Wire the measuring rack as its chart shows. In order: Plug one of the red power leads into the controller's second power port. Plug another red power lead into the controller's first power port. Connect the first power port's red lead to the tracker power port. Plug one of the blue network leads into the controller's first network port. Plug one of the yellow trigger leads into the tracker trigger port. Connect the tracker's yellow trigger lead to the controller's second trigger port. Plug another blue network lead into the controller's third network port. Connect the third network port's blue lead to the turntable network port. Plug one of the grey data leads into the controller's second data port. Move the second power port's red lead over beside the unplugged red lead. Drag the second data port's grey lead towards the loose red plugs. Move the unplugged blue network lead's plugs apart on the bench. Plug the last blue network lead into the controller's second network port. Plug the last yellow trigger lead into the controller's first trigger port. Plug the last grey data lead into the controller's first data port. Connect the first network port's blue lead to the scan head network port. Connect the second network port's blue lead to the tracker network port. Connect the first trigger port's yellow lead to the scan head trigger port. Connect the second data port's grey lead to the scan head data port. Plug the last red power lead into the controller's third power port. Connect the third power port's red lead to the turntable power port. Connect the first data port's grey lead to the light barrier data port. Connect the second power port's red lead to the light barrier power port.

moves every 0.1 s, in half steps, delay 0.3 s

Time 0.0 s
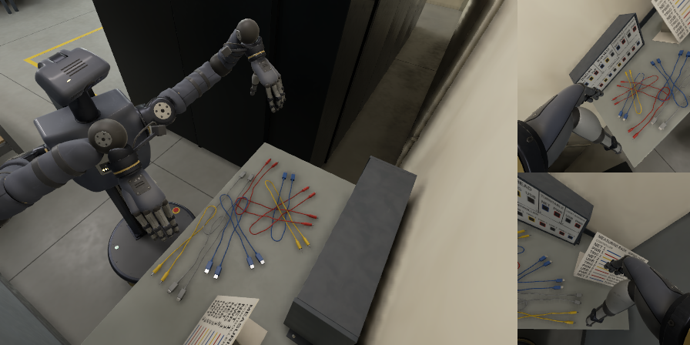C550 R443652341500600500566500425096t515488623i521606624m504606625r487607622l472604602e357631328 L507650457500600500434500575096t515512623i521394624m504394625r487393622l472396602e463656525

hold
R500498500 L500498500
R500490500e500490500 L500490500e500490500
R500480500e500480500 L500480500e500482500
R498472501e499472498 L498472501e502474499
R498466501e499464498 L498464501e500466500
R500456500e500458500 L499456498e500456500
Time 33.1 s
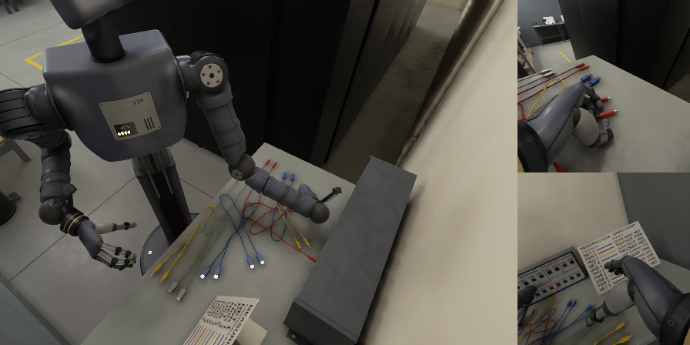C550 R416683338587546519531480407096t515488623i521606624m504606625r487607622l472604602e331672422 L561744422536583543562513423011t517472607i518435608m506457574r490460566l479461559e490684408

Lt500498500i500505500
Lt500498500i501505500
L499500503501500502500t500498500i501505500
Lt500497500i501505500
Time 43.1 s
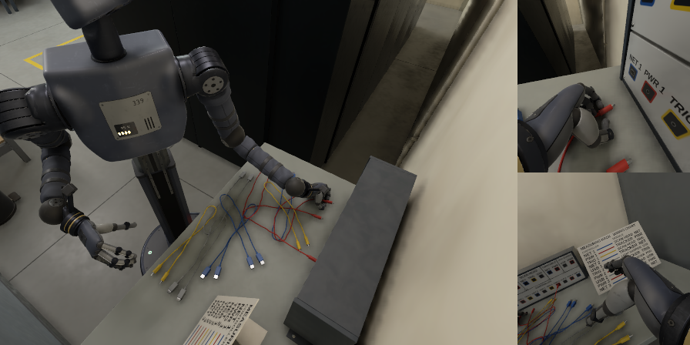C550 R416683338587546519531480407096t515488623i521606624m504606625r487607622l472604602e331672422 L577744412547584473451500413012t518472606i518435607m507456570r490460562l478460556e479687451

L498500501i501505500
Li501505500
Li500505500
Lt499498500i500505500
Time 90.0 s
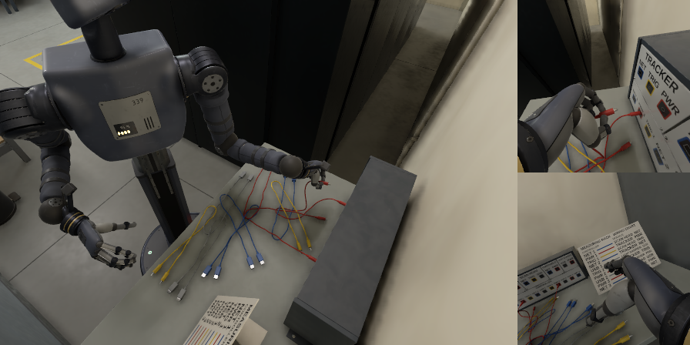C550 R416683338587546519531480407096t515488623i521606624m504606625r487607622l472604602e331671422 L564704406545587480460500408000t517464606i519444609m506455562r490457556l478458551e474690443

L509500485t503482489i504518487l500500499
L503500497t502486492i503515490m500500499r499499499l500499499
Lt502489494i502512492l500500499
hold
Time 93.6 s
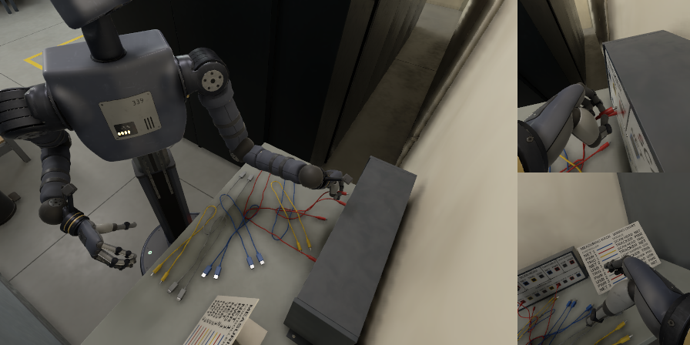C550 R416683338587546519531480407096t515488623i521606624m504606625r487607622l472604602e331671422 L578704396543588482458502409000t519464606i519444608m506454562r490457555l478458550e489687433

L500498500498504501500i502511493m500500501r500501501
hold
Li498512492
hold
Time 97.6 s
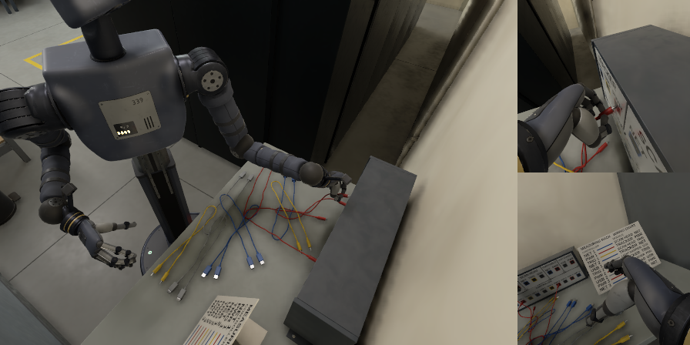C550 R416683338587546519531480407096t515488623i521606624m504606625r487607622l472604602e331671422 L580706395540588475447500415000t518464606i519444608m506454562r490456556l478458551e489687437

L489496505t503479486i504519486
L491496504t502483490i503516490m500500499r500500499l500500499
Lt502488493i502512493
L500500500t502489494i502511494
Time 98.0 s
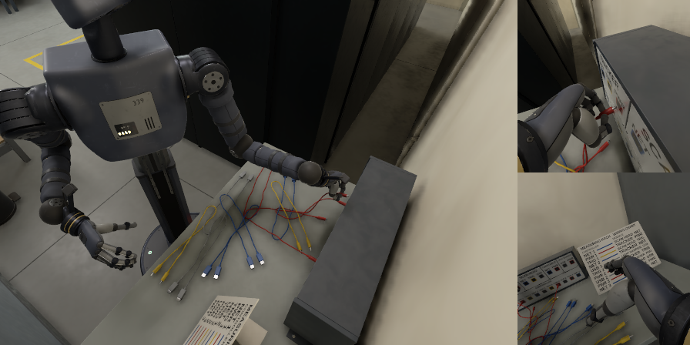C550 R416683338587546519531480407096t515488623i521606624m504606625r487607622l472604602e331671422 L578706396540588475447500416000t519464606i519444608m506454562r490456556l478458551e488687438

hold
hold
hold
hold
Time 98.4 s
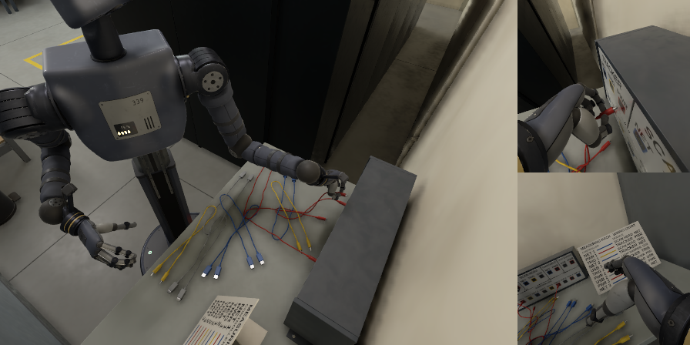C550 R416683338587546519531480407096t515488623i521606624m504606625r487607622l472604602e331671422 L578705396540588475447500415000t519464606i520444609m506454561r490456555l478458550e487688438

L502498499i500512492m500500501r500500501l501500501
L503498497
L503498497
L503498497
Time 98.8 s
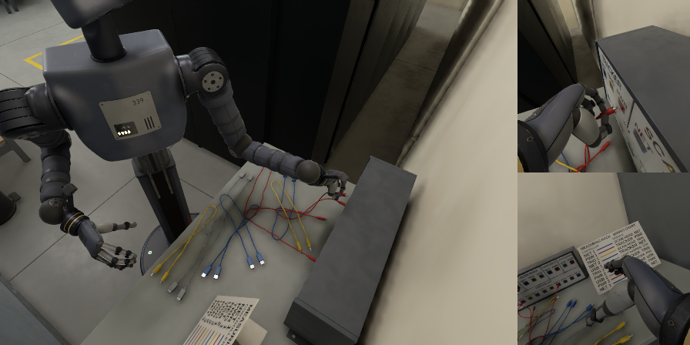C550 R416683338587546519531480407096t515488623i521606624m504606625r487607622l472604602e331671422 L578705396540588475447500415000t519465606i521444609m506454561r490456555l478458550e487688438

L506500498
L507500497
L508500494
L508500494
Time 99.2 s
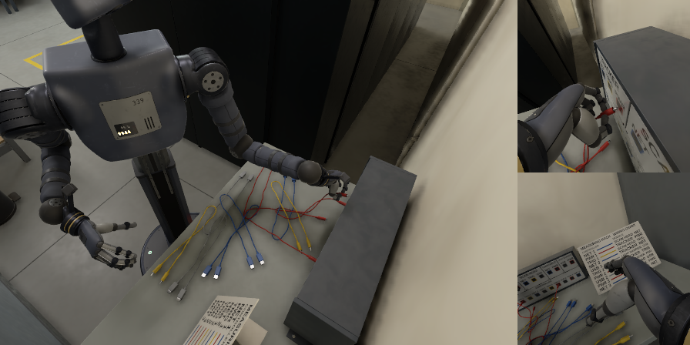C550 R416683338587546519531480407096t515488623i521606624m504606625r487607622l472604602e331671422 L578705396540588475447500415000t519465606i523445609m506454562r490456556l478458551e488687437

Le510498502
Lt503485492i499514491
L504498498t504483490i500516489
Lt505481488i501518487
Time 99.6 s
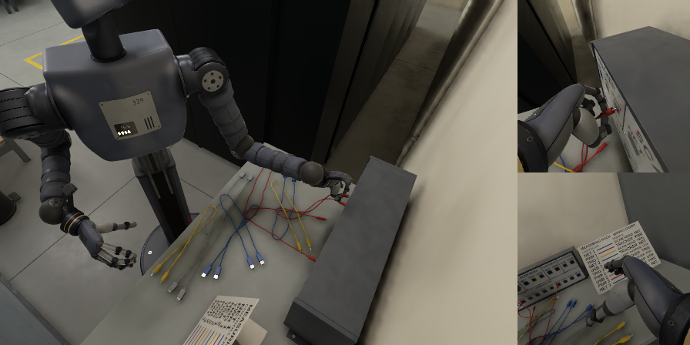C550 R416683338587546519531480407096t515488623i521606624m504606625r487607622l472604602e331671422 L580705395540588475447500415000t518464606i523445608m506454562r490456556l478458551e489687436

Lt505479486i504519486
L504500498t505477484i505521484
Lt505476483i505522483
L504498498
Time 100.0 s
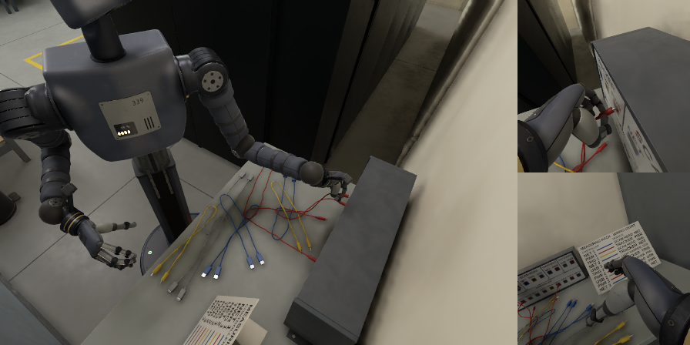C550 R416683338587546519531480407096t515488623i521606624m504606625r487607622l472604602e331672422 L580705395540588475447500415000t518464606i519445608m506454562r490456556l478458551e490687437

L502492499
L502486499
L502484499
L502484499
hold
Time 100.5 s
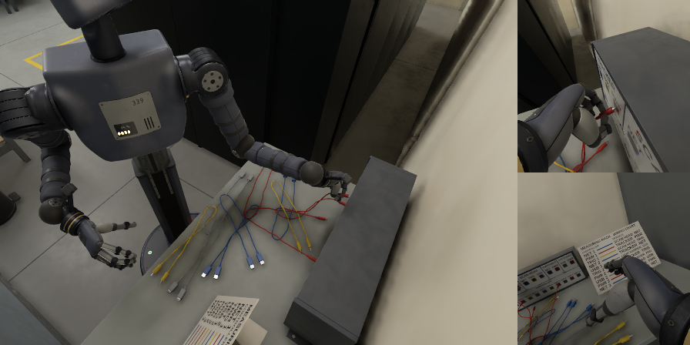C550 R416683338587546519531480407096t515488623i521606624m504606625r487607622l472604602e331672422 L580705395539588475446500416000t519464606i519445608m506454562r490456556l478458551e490687437

hold
hold
L504492498
hold
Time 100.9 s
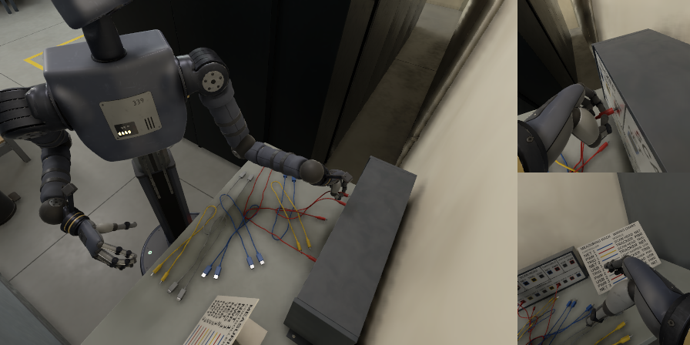C550 R416683338587546519531480407096t515488623i521606624m504606625r487607622l472604602e331672422 L579703395539589475447500415000t519464606i519444609m506454562r490456556l478458551e490687437

L507492495
L509490490
L512490486
L513490486
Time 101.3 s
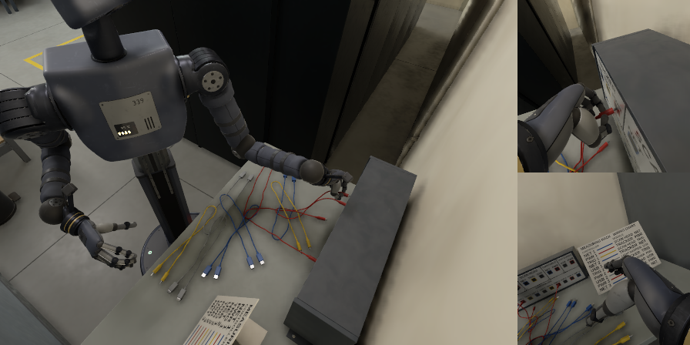C550 R416683338587546519531480407096t515488623i521606624m504606625r487607622l472604602e331672422 L579703395539589475447500415000t519464606i519444609m506454562r490456556l478458551e490687437

L515490483
L514492481
L516492480t504477483i506523481
L517492478
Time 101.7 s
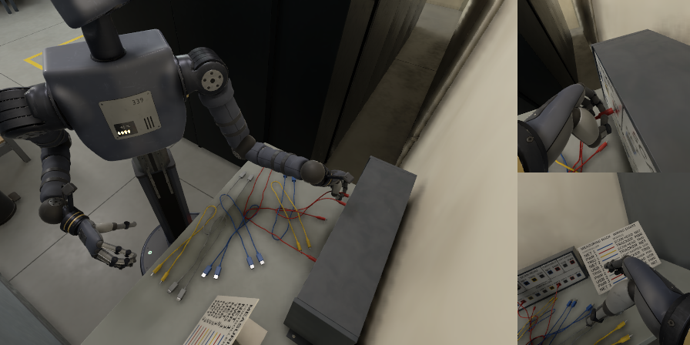C550 R416683339587546519531480407096t515488623i521606624m504606625r487607622l472604602e331672422 L580703394539589476447500415000t518464606i518444609m506454562r490456556l478458551e491687435

L517492478
R504502494 L517492478
hold
hold
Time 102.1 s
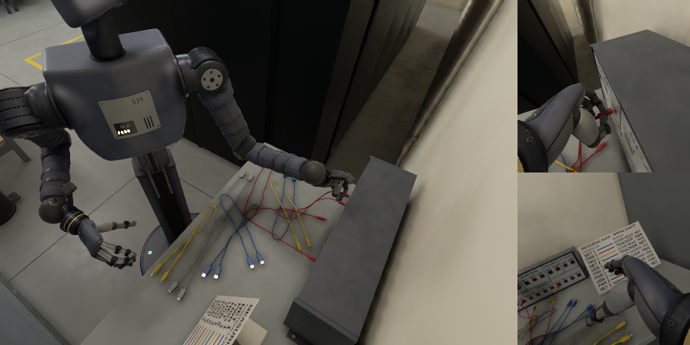C550 R416683339587546519531480407096t515488623i521606624m504606625r487607622l472604602e331672422 L580703394539589476448500415000t516463606i518443609m506454562r490456556l478458551e492687434

hold
L514492481
hold
L512492482
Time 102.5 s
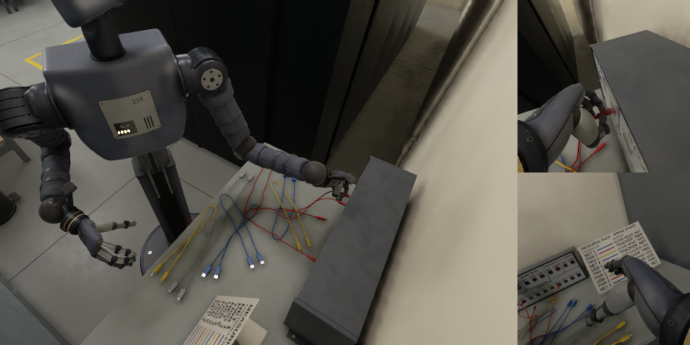C550 R416683339587546519531480407096t515488623i521606624m504606625r487607622l472604602e331672422 L581703393539589476448500415000t515463606i518443609m506454562r490456556l478458551e492686434

L508490488
L504488494
L509488490
L513490484
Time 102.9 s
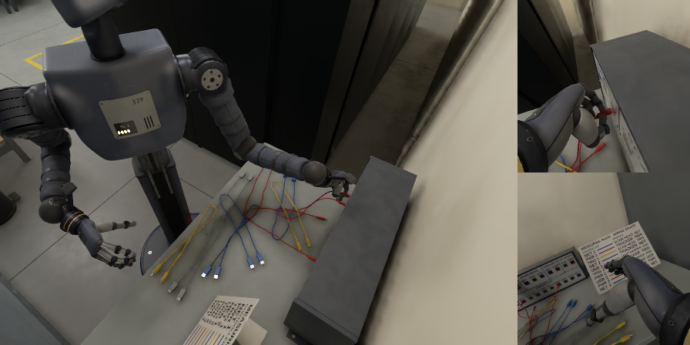C550 R416683339587546519531480407096t515488623i521606624m504606625r487607622l472604602e331672422 L581703393539589476448500415000t515463606i518443609m506454562r490456556l478458551e492687434

L516490480
L517490480
L516494480
L514492481
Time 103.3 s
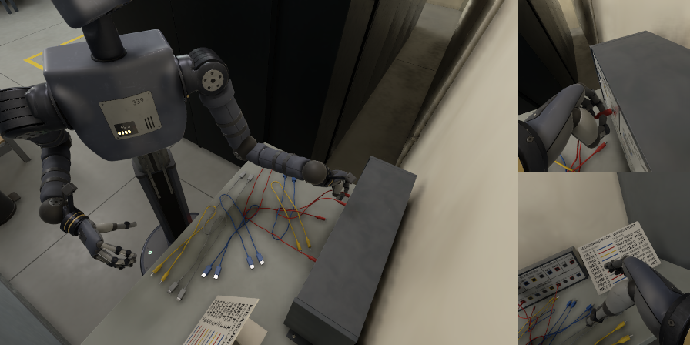C550 R416683339587546519531480407096t515488623i521606624m504606625r487607622l472604602e331672422 L581702393539589476447500415000t515463606i518443609m506454562r490456556l478458551e492687434

L516494480
L515494479
hold
hold
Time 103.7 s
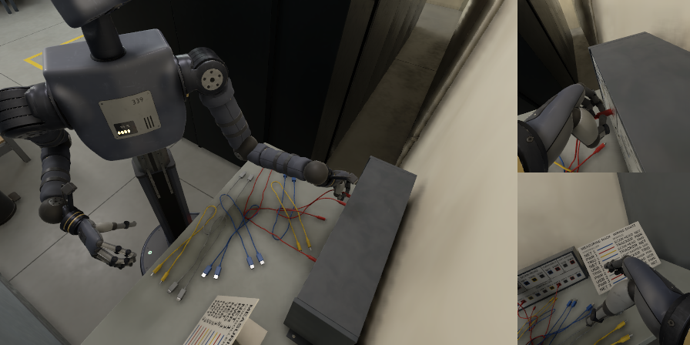C550 R416683339587546519531480407096t515488623i521606624m504606625r487607622l472604602e331672422 L582702393539589476448500415000t515463606i518443610m506454562r490456556l478458551e493686433

L514494481t506479486i506523481
L502496495501502497500t503489494i503513492
L491498508502500499500t500501500i500501500e493502518
L489498509t500502500i500498500
Lt499503499i500497500
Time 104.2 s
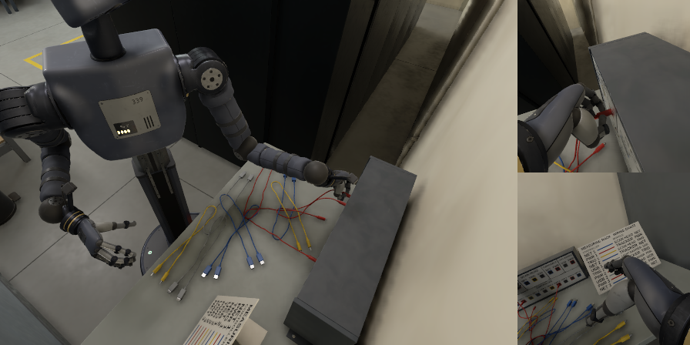C550 R416683339587546519531480407096t515488623i521606624m504606625r487607622l472604602e331672422 L582702393539589476448500415000t515463605i518443610m506454562r490456556l478458551e493686433

L493498505t499504500i500496499
R499498503 Lt500508502i499491499m500501503r500502502l500501502
L501500502t501505501i499493499m500501506r500501503
R504500498 Lt502503500i499496499r500502507l501502505
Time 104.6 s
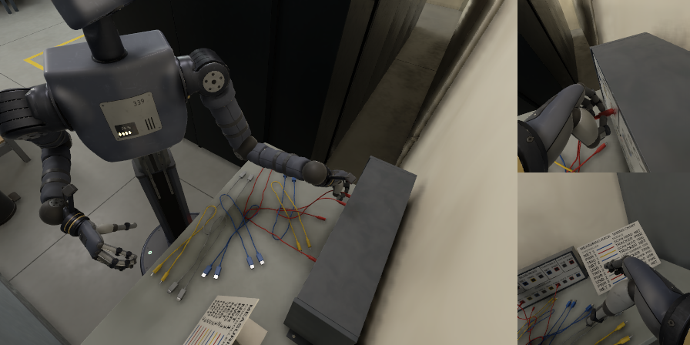C550 R416683338587546519531480407096t515488623i521606624m504606625r487607622l472604602e331672422 L581702393539589477448501415002t515465606i518441610m506454562r490456556l478458551e492686435

Li500500499m500500506r500500504l500501503
L500500500i500501499m500500505r500501503l501502504
R496500500 L499500498m500501505r500500502l501502503
Ll501501503
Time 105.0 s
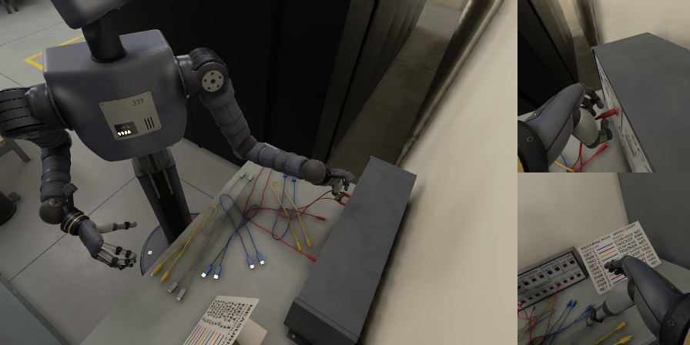C550 R417683338587546519531480407096t515488623i521606624m504606625r487607622l472604602e331672422 L580702394539589477448501415012t516471607i517433609m506456567r490458559l478459553e491687435

R500500500 Lr500500502
Lm500500501r500500502
Ll500500501
Lr500501501e514494518
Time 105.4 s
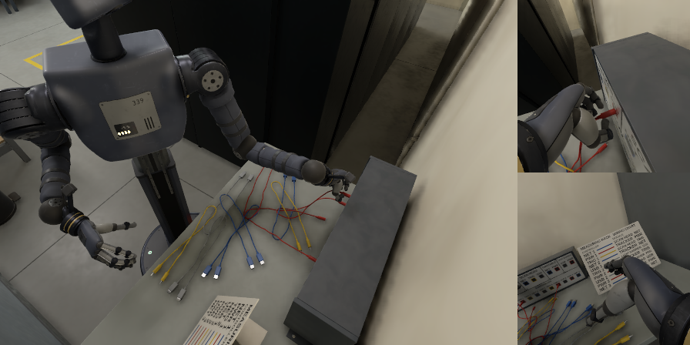C550 R416683338587546519531480407096t515488623i521606624m504606625r487607622l472604602e331672422 L580702394539589477448501415011t517472606i517434608m506457573r490459563l479462558e492687435

L499498498e538480544
Lr500501501e556468561
Le562460563
Le564456558
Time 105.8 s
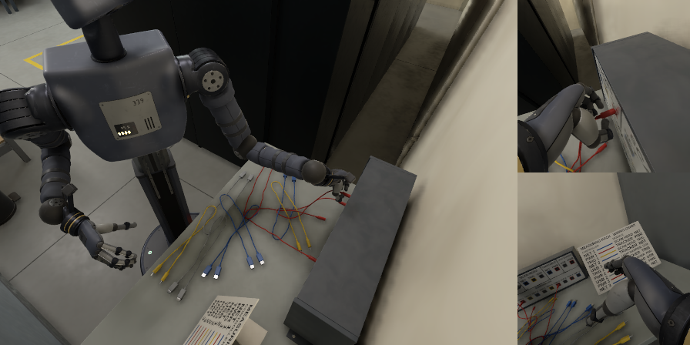C550 R416683338587546519531480407096t515488623i521606624m504606625r487607622l472604602e331672422 L580702394539589477448501415011t517472606i517434608m506457574r490459565l479461559e493686437

Le563450551
Le563444545
Le560438540
Le560436533
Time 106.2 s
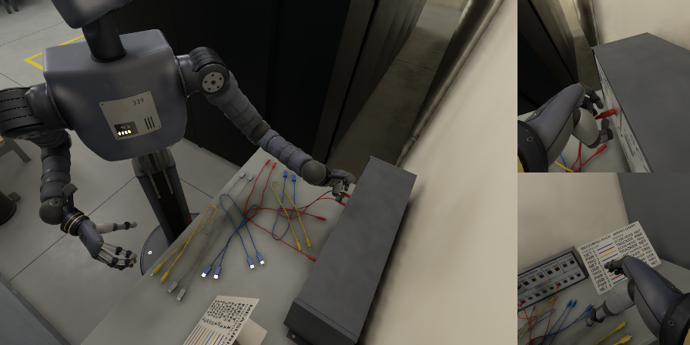C550 R416683338587546519531480407096t515488623i521606624m504606625r487607622l472604602e331672422 L581702394540589477448501415011t517472606i517434608m506457574r490460566l479461559e505678449

Le558432525
Le555430518
Le553428512
Le548428506
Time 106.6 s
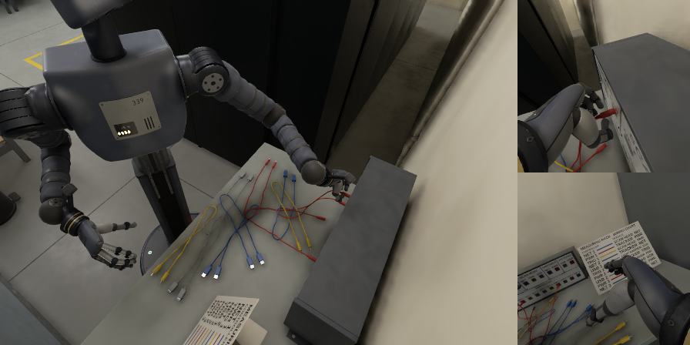C550 R416683338587546519531480407096t515488623i521606624m504606625r487607622l472604602e331672422 L580702394540589477448501415011t517472606i517434608m506457574r490460566l479461559e519665458

Le544430501
Le540432496
Le534438492
Le528444490
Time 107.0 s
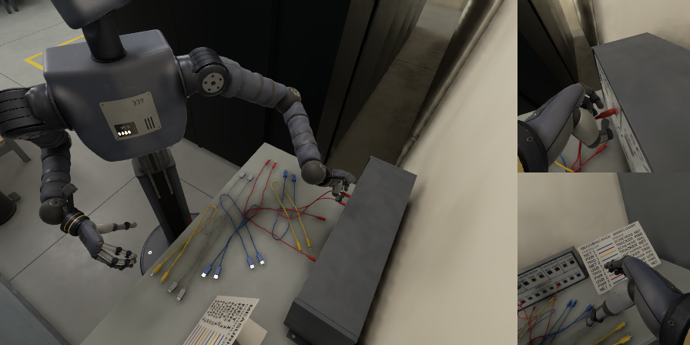C550 R416683338587546519531480407096t515488623i521606624m504606625r487607622l472604602e331672422 L580702394540589477448501415011t517472606i517434608m506457574r490460566l479461559e530650460

L500500500e523452488
Le519458490
Le517462488
hold
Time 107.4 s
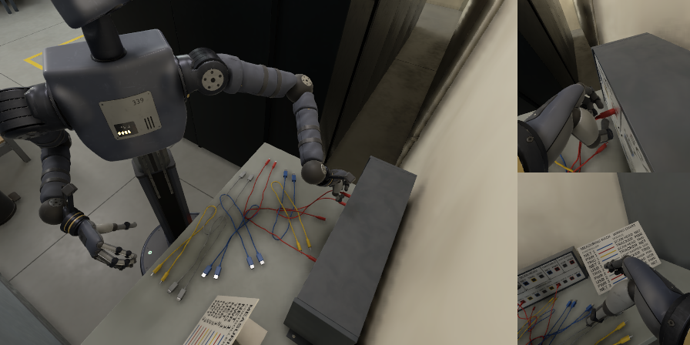C550 R416683338587546519531480407096t515488623i521606624m504606625r487607622l472604602e331671422 L580702394540589477448501415011t517472606i517434608m506457574r490460566l479461559e537637458

hold
hold
hold
L488472507500502500500
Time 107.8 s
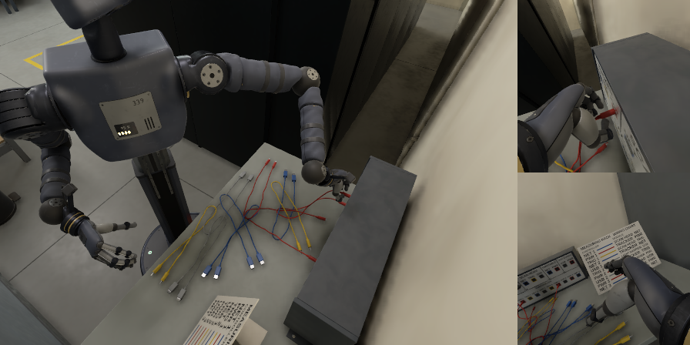C550 R416683338587546519531480407096t515488623i521606624m504606625r487607622l472604602e331672422 L581702394540589477448501415011t517472606i517434608m506457574r490460566l479461559e541630456

L477440516501508502500t500503500i500498500
L477412523502524506500
L480402524503542507500
L480406526503552507500
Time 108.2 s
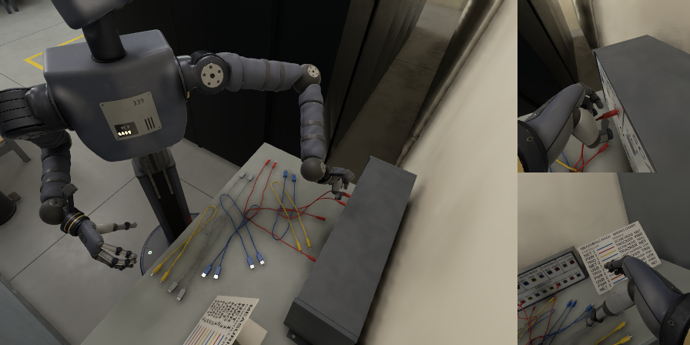C550 R417683338587546519531480407096t515488623i521606624m504606625r487607622l472604602e331672422 L579698395539589476447501415011t517472606i517434608m506457574r490460566l479461559e541628457

L481420528503556507500
L483436527503556507500e442354538
L483452527502556506500
L482472529500556504500
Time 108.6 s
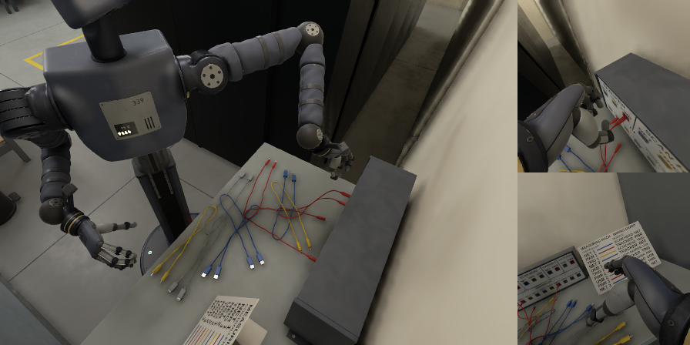C550 R416683338587546519531480407096t515488623i521606624m504606625r487607622l472604602e331672422 L574678400526591468423499436015t517474606i517432608m506457574r490460566l479461559e539600467

L482490529499558503500
L482506529497556503500
L483518531497556503500
L483526531494556502500
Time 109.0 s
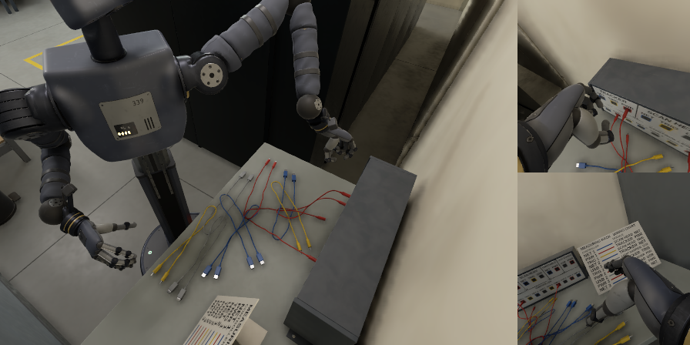C550 R416683338587546519531480407096t515488623i521606624m504606625r487607622l472604602e331672422 L569670406508592462404497473015t517474606i517432608m506457574r490460566l479461559e526573474

L482530529495556504500
L480532530497556503500
L480530530497556503500
L481530528497556503500
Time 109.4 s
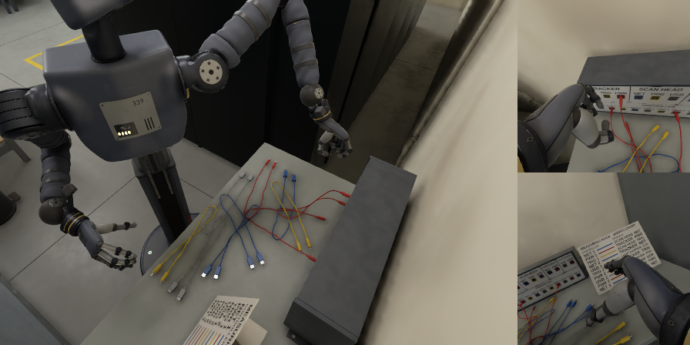C550 R416683338587546519531480407096t515488623i521606624m504606625r487607622l472604602e331672422 L565673412492591460401496510015t517474606i517432608m506457574r490460566l479461559e518570481

L481530528498556505500
L481530528498556505500
L482530525498556505500e520540500
L482530523498556505500e524540494
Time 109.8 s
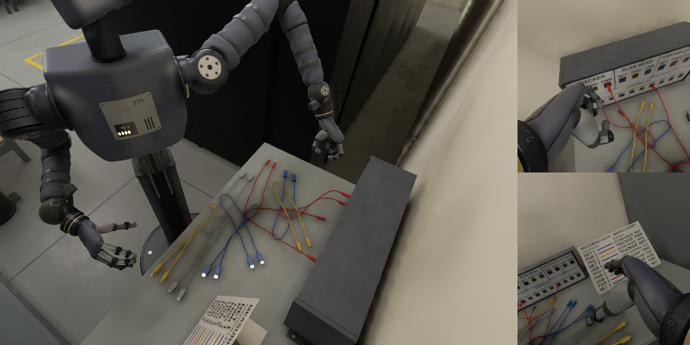C550 R416683338587546519531480407096t515488623i521606624m504606625r487607622l472604602e331672422 L561680418474590465414494551015t517474606i517432608m506457574r490460566l479461559e516578489

L482530523500556504500e531538485
L483532522500556504500e533536480
L487534521500556504500
L490538517499556503500
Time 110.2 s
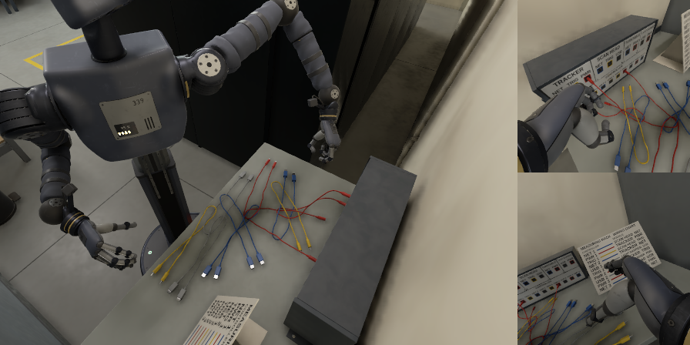C550 R416683338587546519531480407096t515488623i521606624m504606625r487607622l472604602e331672422 L555687426457588481447492585015t517474606i517432608m506457574r490460566l479461559e520587489

L489540515499556503500
L490540513499556503500
L494540511499556503500
L496542510498556501500
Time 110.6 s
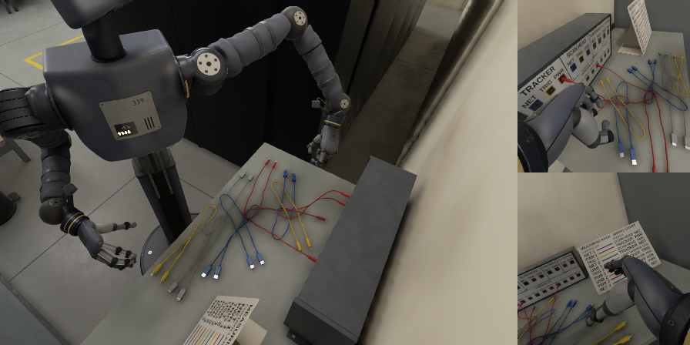C550 R416683338587546519531480407096t515488623i521606624m504606625r487607622l472604602e331672422 L552695431451587500487492599015t517474606i517432608m506457574r490460566l479461559e528595483

L495544509498556501500
L495546509498554501500
L497544508499554503500
L496544510499556503500
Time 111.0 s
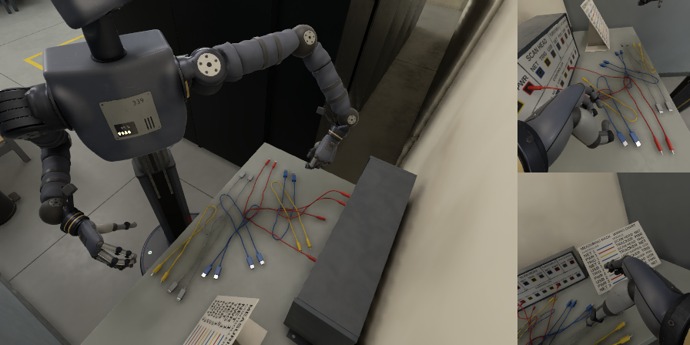C550 R416683338587546519531480407096t515488623i521606624m504606625r487607622l472604602e331672422 L551703434453587517524494597015t517474606i517432608m506457574r490460566l479461559e536604473

L495544509499556503500
L495544509499556503500
L495544509499556503500
L494544511499556503500
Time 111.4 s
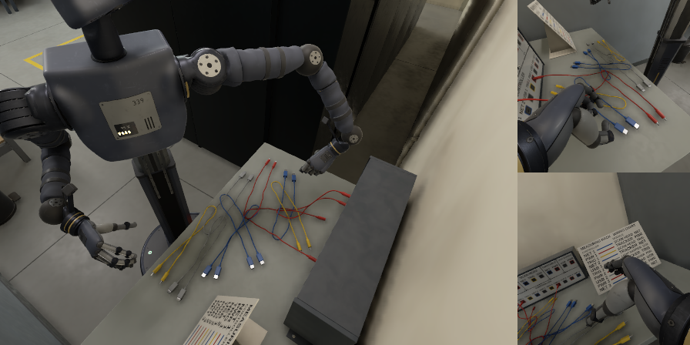C550 R416683338587546519531480407096t515488623i521606624m504606625r487607622l472604602e331672422 L551714437464586535565496576015t517474606i517432608m506457574r490460566l479461559e541614463

L494544511501556502500
L494544511501556502500e505526456
L494542511501554502500
L496534506500542500500
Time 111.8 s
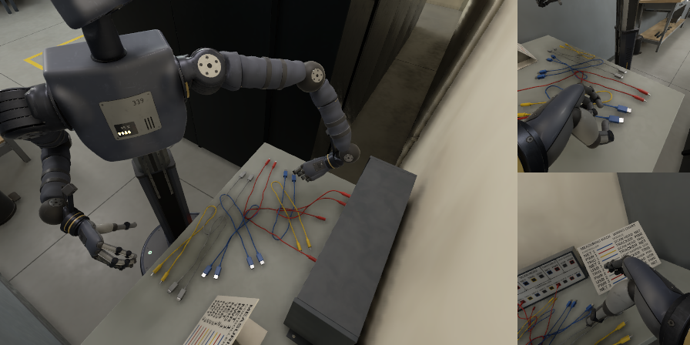C550 R416683338587546519531480407096t515488623i521606624m504606625r487607622l472604602e331672422 L550724440479586547591499542015t517474606i517432608m506457574r490460566l479461559e543623453

L496524506501530502500
L497514503501518502500
L499506503500508500500
hold
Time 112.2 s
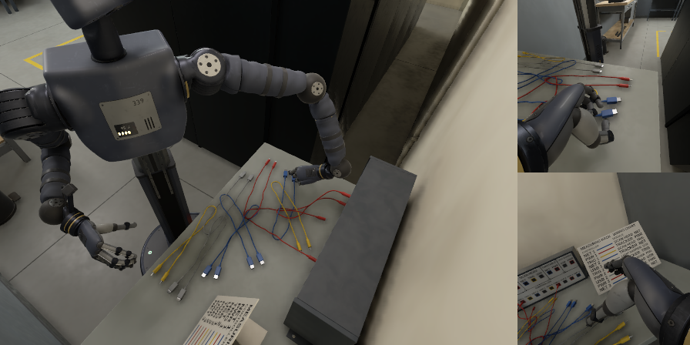C550 R416683338587546519531480407096t515488623i521606624m504606625r487607622l472604602e331672422 L550732442496586551600500508015t517474606i517432608m506457574r490460566l479461559e544629446

L498500501
hold
hold
hold
hold
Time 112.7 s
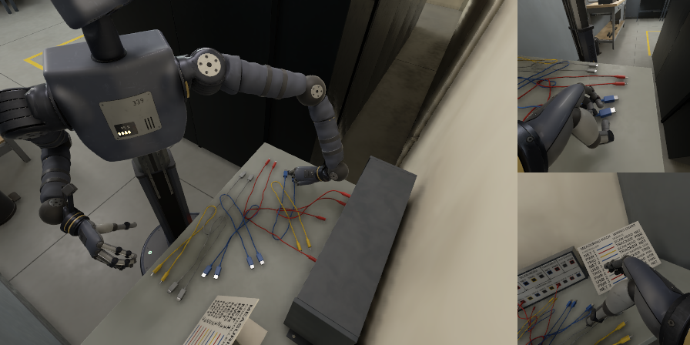C550 R416683338587546519531480407096t515488623i521606624m504606625r487607622l472604602e331672422 L550733442499586552600500502015t517474606i517432608m506457574r490460566l479461559e544630444

hold
hold
L498498501
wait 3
L487516499500504500500
L473532498500506500500
L470536502500506500500
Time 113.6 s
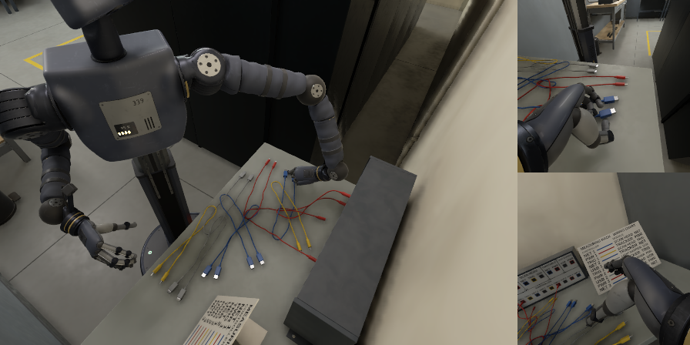C550 R416683338587546519531480407096t515488623i521606624m504606625r487607622l472604602e331672422 L549733442498586552600500502015t517474606i517432608m506457574r490460566l479461559e544630444

L480534504
L489528505
L495522504
L499512503
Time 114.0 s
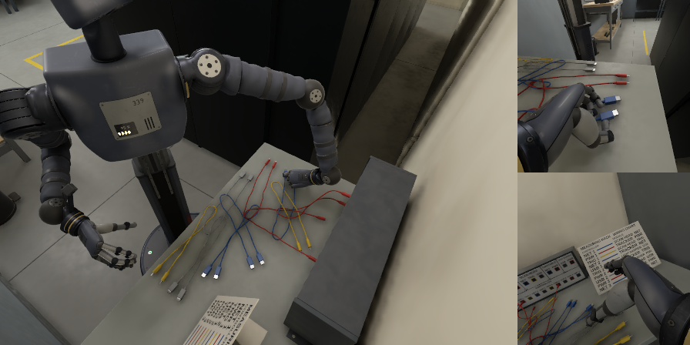C550 R416683338587546519531480407096t515488623i521606624m504606625r487607622l472604602e331672422 L545739443500586552600501499015t517474606i517432608m506457574r490460566l479461559e543633443

hold
hold
Lt500496500i500504500
Li500505500
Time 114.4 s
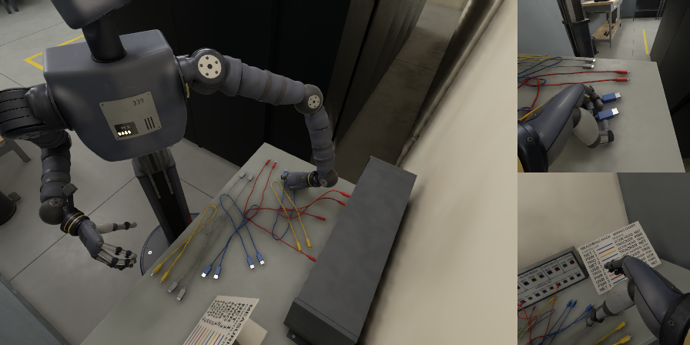C550 R416683338587546519531480407096t515488623i521606624m504606625r487607622l472604602e331672422 L544743443500586552600501499015t517474606i517432608m506457574r490460566l479461559e542636441

Lt501496500
Lt501497500i501505500
Li501505500
Lt500498500i501505500
